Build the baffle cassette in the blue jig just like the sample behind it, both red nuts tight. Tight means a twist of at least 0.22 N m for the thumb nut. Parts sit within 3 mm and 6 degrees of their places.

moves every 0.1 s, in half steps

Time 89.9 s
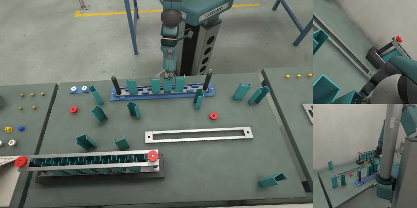C560 R507658371489599501495500400000t515540624i516553626m507544564e517525435

R501500498
R501502498500498500500
R501510498
R500516500
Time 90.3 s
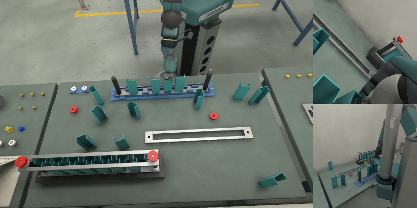C560 R507659370489599501496500400000t515540624i516553626m507544564e517526434

R497518501500500500500
R496518500
R497514503500502500500
R498512506
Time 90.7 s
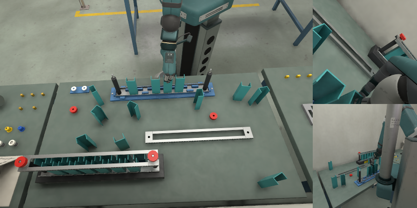C560 R506663371489599501495500400000t515540624i516553626m507544564e516528431

hold
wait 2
Rt501504499i501497499
Rt500501500i500499500
Rt500498500i500502500
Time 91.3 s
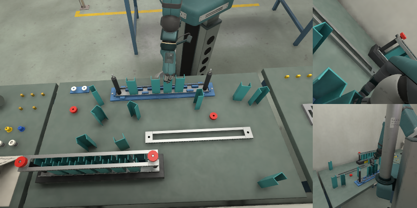C560 R506663371489599501495500400000t516539625i516554626m507544564e516528431

Rt500496500i499504500
Rt500493499i499508499m500500502
Rt500494500m500500504
Rt500497500i500504500
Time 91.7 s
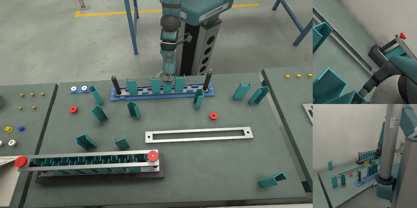C560 R506663371489599501495500400003t515533624i516560625m507544566e516528431

Ri500501500m500497505
Rm500498504
Rm500499504
hold
hold
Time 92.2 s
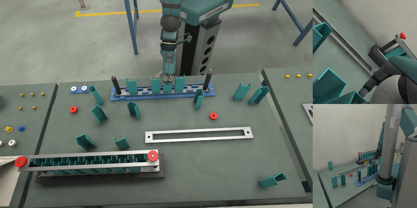C560 R506663371489599501495500400004t515533624i516561625m507542572e516528431

R500476500t500498500i500502500m500501502
R498454499
R491454490
R482472475499500502500
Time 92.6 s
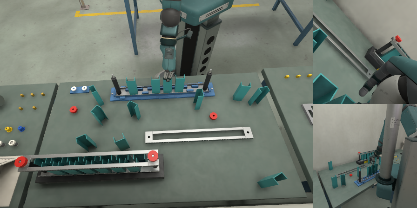C560 R506657370489599501495500400007t515531624i516563625m507543574e517524436

R464488448500500504500
R449498426500500504500
R439500413500500506500
R436500410500500506500
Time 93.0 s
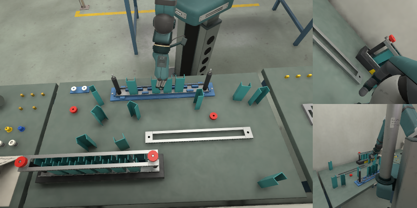C560 R496655357485599501495500400007t515531624i516563625m507543574e513528431

R434498409500500506500
R433500407500498506500
R433500407499498508500
R433500407499496508500
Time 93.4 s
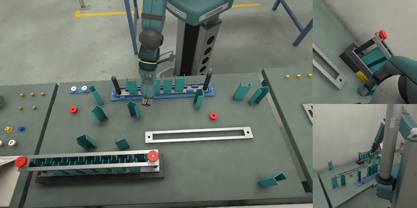C560 R483655337481598502495501400007t515531624i516563625m507543574e508537422

R432498408499496508500
R433500407499496508500
R433500407499496508500
R435500407499496508500
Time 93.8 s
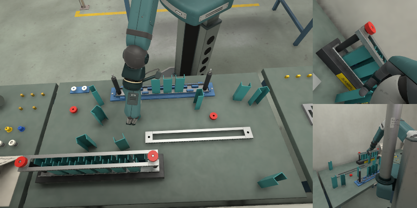C560 R469655318476597502498501400007t515531624i516563625m507543574e502550413

R442500417497496507500
R452502430497496507500
R466512451
R479520472498498504500
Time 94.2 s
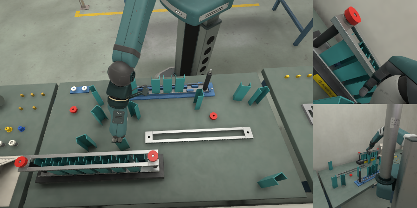C560 R459656303472596501500501400007t515531624i516563625m507543574e498566406

R491516490
R497506497
hold
hold
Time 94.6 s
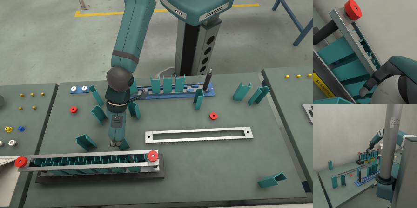C560 R458658302471596500501500400007t515531624i516563625m507543574e497569405

R502518501
R501536503
R499546502
R500540500t500505500i500496500
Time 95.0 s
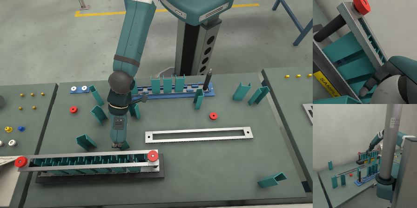C560 R458664302471596500501500400007t515531624i516563625m507543574e497572404

R504526502
R507510503t500505500i500496500
Rt499505500i500495500
R504498502
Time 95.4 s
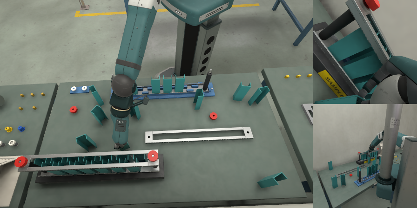C560 R459667302471596500501500400000t515536624i516558625m507543574e497574404

Rt500504500i501495500
Rt500505500i500495500
Ri501495500
Rt501504498i501496498
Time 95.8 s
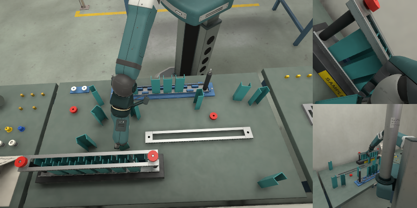C560 R459667302471596500501500400000t514539625i516555626m507543574e497573404

Rm500500498
R500496500m500500497
R500476500m500500497
R500450500m500500497
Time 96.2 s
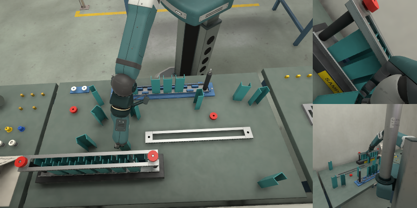C560 R459666302471596500501500400000t516540624i517554625m507543571e497572404

R499420502
R499400502
R499394502
R500400500
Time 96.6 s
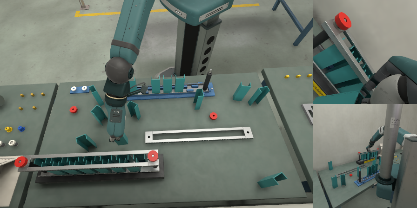C560 R459647302471596499501500400000t516540624i517554625m507543569e499562408

R500418500
R500440500
R500468500
R500488500
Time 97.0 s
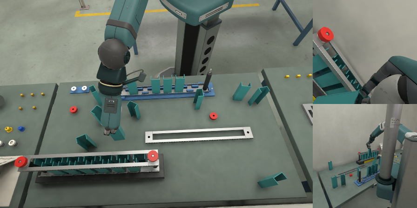C560 R459634302471596500501500400000t516540624i517554625m507543569e500556410

hold
hold
R505498524t499504499i500495499m500501499
R514498549t500506498i501494498m500501498
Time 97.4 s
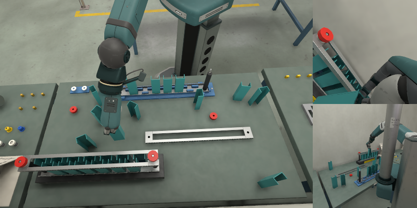C560 R459634304471596500501500400000t515540624i516554625m507543569e500555411

R522496577500502500500m500500497
R528496594m500500497
R531496606i501494498m500500497
R531494611501502498500
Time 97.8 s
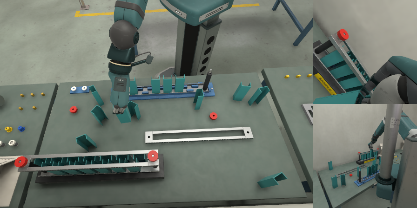C560 R464634322471596499500499400000t515540624i517554625m507544566e503538422

R532494614m500501498
R530496613503502499500
R530496613503502499500
R531496611
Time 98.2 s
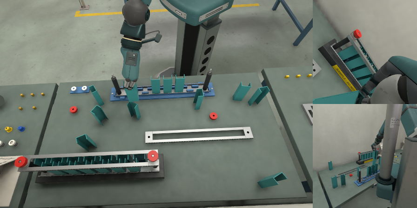C560 R471633345471596500499499400000t515540624i517554625m507545564e508525437

R532496609501504498500
R529496601
R521498583
R515504563503502499500
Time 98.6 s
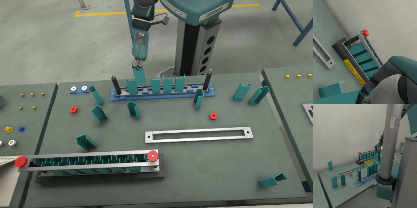C560 R477632365471596500497499400000t515540624i517554625m507545564e513518451

R508516538
R504530517
R500550504
R500570500
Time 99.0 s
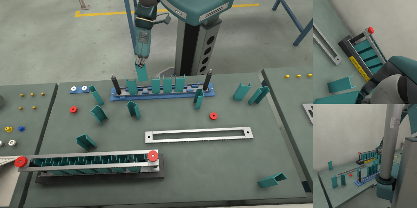C560 R479638370471596501496500400000t515540624i517554625m507545564e513518450

R498584499
R500588500
R500574500
R502556501
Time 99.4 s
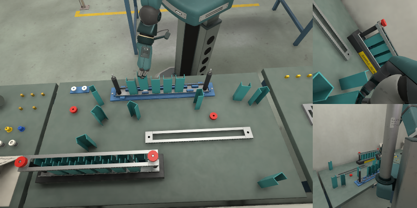C560 R478655370471596501496500400000t515540624i517554625m507545564e507526437

R502528501
R500510500
hold
hold
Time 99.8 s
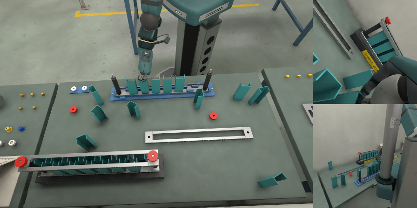C560 R478659370471596501496500400000t515540624i517554625m507545564e506528434

R497498501500502500500
R494498500499504497500
hold
R498502499
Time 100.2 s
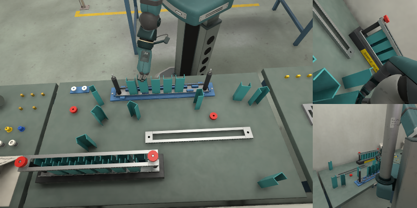C560 R478659370472596501494499400000t515540624i517554625m507545564e506528434

R500508500
R500516500
R504518500
R508518501500498500500
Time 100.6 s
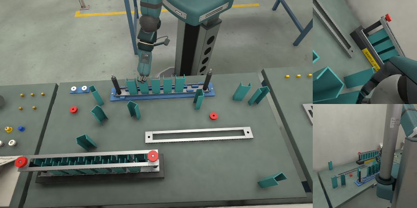C560 R478661370472596501494499400000t515540624i517554625m507545564e505530432

R507516505
R504514506
R500510504
hold
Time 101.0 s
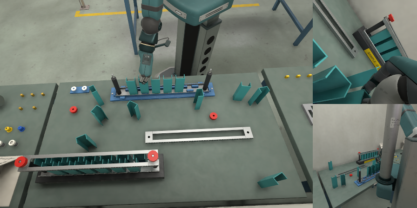C560 R479664371472596501495499400000t514541624i517554625m507545564e505531431

hold
hold
R500492500t503505499
R500484500
R500484500
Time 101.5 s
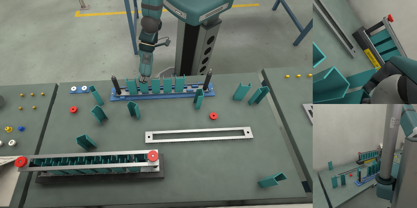C560 R479662371472596501495500400000t515540624i517553625m507545564e505530432

hold
hold
hold
R499500502501502498500
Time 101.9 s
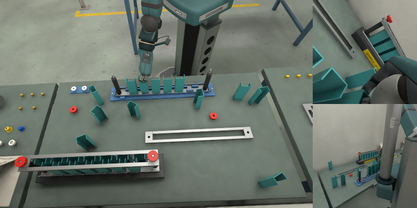C560 R479661371472596501495500400000t515540624i517553625m507545564e505529432

R498502499499504497500
R498510499
R500516500
R500518500
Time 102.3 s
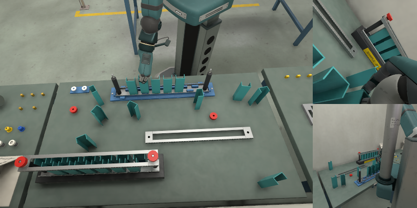C560 R479663371473596501493499400000t515540624i517553625m507545564e505531431

R500518500
R499514502
R501512503
hold
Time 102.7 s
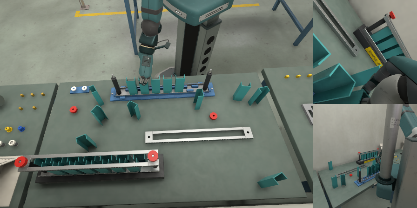C560 R479666371473596501493499400000t515540624i517553625m507545564e504533429

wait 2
Rt501504499i500495499
Rt500501500i500498500
Rt500499500i500501500
Rt500497500i500503500
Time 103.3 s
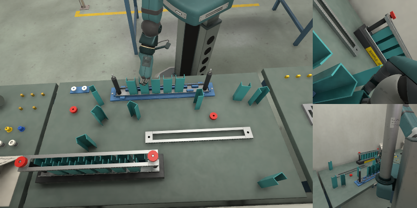C560 R479667371473596501493499400000t515539624i517554626m507545564e504533429

Rt501495500i500505500
Ri500504500
hold
hold
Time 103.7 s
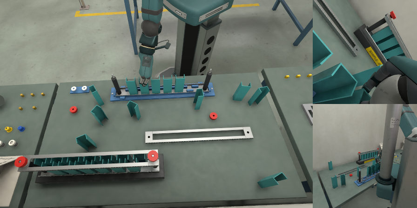C560 R479667371473596501493499400002t515535624i517558626m507545564e504533429

hold
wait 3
R500476500
R498452499t500496500i499505500m500500502
R494448498501502498500t500483500i499517500m500501504
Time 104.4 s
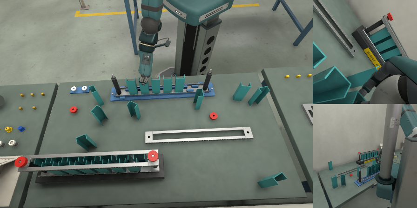C560 R479663371473596501493499400003t515534624i517559626m507545564e505530432

R486460492502506496500t500477500i499522500m500499506
R462472473500514494500i499519500m500500504
R438482456498522490500m499499505
R419492446497528486500m499499505
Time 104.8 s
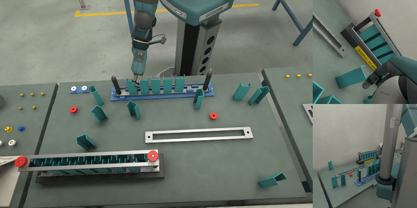C560 R472656366478598503484499401036t515512625i515582626m507545570e504528435

R408496440497530486500
R405500438495530485500i500501500
R404500440495530487500
R404498440493530486500
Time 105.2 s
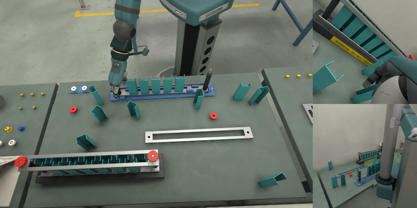C560 R454655353490599505463500407038t515510624i515583626m506543574e496536429

R402498439492530488500
R406502441492528488500
R412506446491526490500
R433512459492518492500
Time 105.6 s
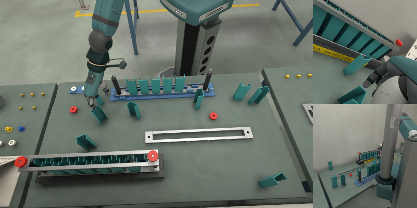C560 R435656340500600501445501417038t515510624i515583626m506543574e487548423

R457518473495512496500
R479514487
hold
R497500501
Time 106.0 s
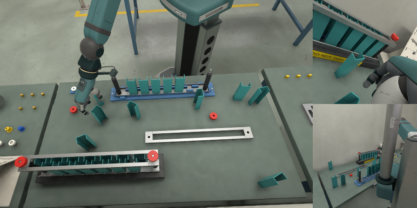C560 R430658336502600499441501420038t515510624i515583626m506543574e484553421

hold
R499502502
R502518501
R502536501498502499500
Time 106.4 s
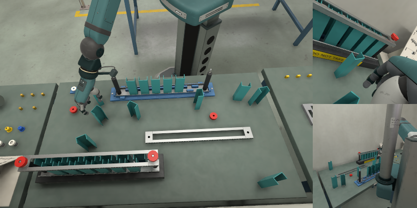C560 R430659337501600499441500420038t515510624i515583626m506543574e483554420

R500544500
R499540502
R499524502
hold
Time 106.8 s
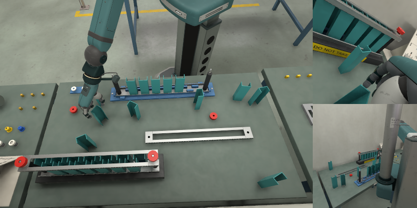C560 R430667337502600498440500420038t515510624i515583626m506543574e482558419

hold
Rt500505500i500495500
hold
hold
Rt500504500i500495500
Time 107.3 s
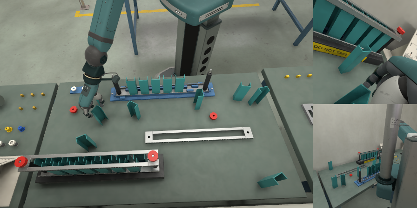C560 R430667337502600498440500420031t515515624i515579626m506543574e482558419

Ri500495500
Rt500503500i500494500
Rt500504500i500494500
Rt500504500i500494500
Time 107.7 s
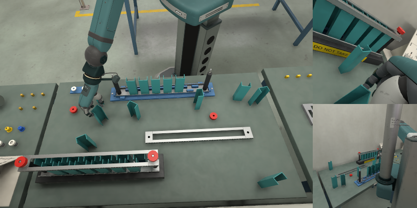C560 R430667337502600498440500420024t515519625i515572626m506543574e482558419

Rt500504500i500494500
Rt500501499i500497499
R500500500t500504499i500495499m500500498
R500502500m501500497
Rt500506499i500495499
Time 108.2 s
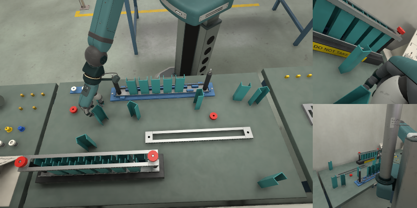C560 R430667337502600498440500420023t515519624i515571626m506543573e482558419

R499502502496510494500t500505500m500500497
R497502503490522487500
R497502503487528486500
R497502503485528485500
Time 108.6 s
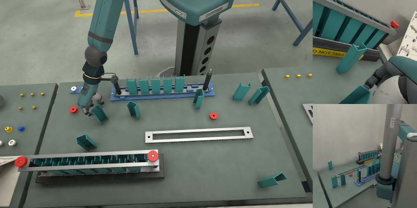C560 R429667337507600494432500426023t515519624i515570625m506544570e481558419

R498502504484528487500
R498502504482528486500
R498502504482528486500
R498502506481526488500
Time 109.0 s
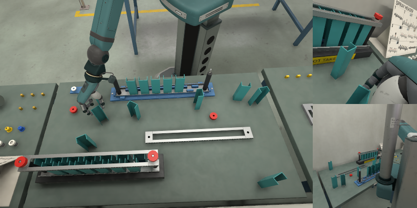C560 R429668337515596478417500444023t515519625i515570625m506543569e481557420

R500504506481526490500
R500504506479526489500
R500504504479524489500
R500504504476524490500
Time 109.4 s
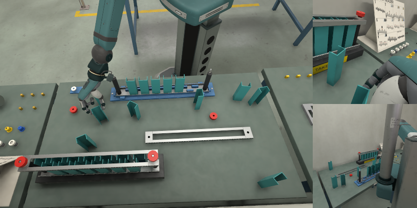C560 R429668337517591463409500458023t515519625i515570625m506543569e481557420

R500504504475522492500
R500504506477520492500t500504500i500497500m500500499
R498502504485512494500t500501500i500499500
Rt500499500i500501500m500500501
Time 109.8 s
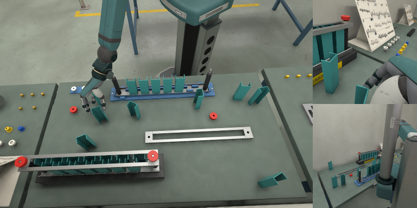C560 R429668338516583446404500472023t515519625i515571626m506544569e480557420

Rt500497500i500503500m500500501
Rt500495500i500505500
Rt500491500i500511500m500500502
Rt500495500i500508500m500500503
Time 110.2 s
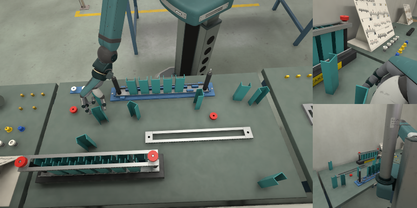C560 R429668338516582445404500472029t515515625i515575626m506543570e480557420

Rm500500504
hold
hold
R500498500
R500488500
